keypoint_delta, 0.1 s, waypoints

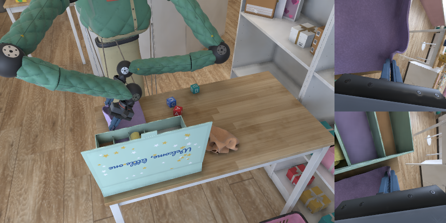R -307 916 874, -55 77 -32, -75 -63 -21, 3. L -358 917 1057, -52 76 -38, -75 -62 -21, 4. Base. Camera 962, -3 68 73, 100 4 0

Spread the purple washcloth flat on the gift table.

R514510505486490496483480495 L514510505488487496479484494 B500500500
